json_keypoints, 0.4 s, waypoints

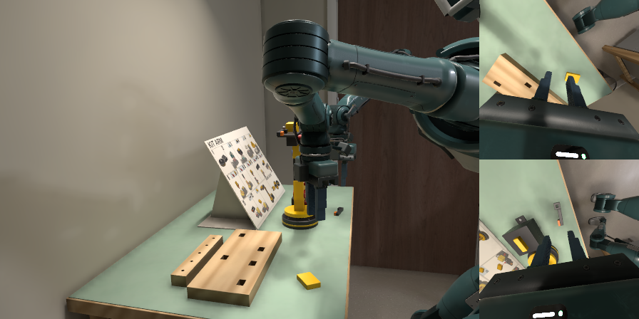R 422 -153 868, 1 1 -100, -99 -15 -1, 33. L 331 201 891, 1 0 -100, -79 62 -1, 30. Base. Camera 3 923 1164, 58 -79 -18, -81 -58 -5
{"right": {"points": [421.2, -154.5, 988.4, 448.5, -149.0, 868.7, 396.3, -156.9, 868.1]}, "left": {"points": [330.4, 201.7, 1011.4, 311.6, 216.5, 891.3, 350.6, 186.0, 891.6]}, "base": [0.0, 0.0, 0.000]}

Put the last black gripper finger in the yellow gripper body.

{"right": {"points": [419.8, -173.6, 920.7, 446.4, -170.8, 800.8, 393.8, -176.1, 800.6]}, "left": {"points": [330.6, 201.8, 1011.4, 311.7, 216.6, 891.3, 350.7, 186.1, 891.6]}, "base": [0.1, 0.0, 0.000]}
